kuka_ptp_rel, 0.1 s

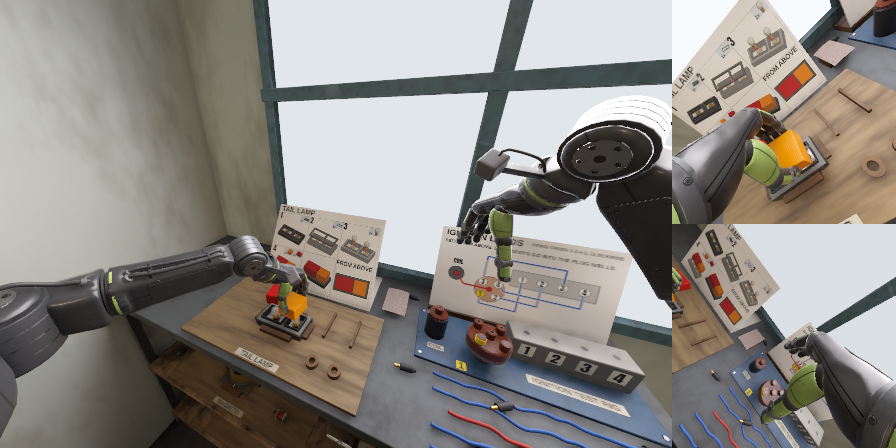R joints 89 49 -39 108 72 -116 45, 454 -263 345, 0 0 -100, 100 0 0, 96, tips 15 -12 123, 21 106 124, 4 106 125, -13 107 122, -28 104 102. L joints 95 37 -96 90 77 -53 28, 584 107 119, 0 0 -100, -86 51 0, 50, tips 15 -14 124, 21 -79 125, 4 -80 125, -12 -80 122, -28 -75 109. Torso joints 351. Base. Camera 115 -2 555, 91 -1 -41, -1 -100 0

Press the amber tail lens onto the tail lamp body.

L: PTP_REL {A1 -0.37, A2 -0.41, A3 -0.31, A4 -0.06, A5 -1.68, A6 -0.19, A7 2.69}
L: GRIP(35.6)
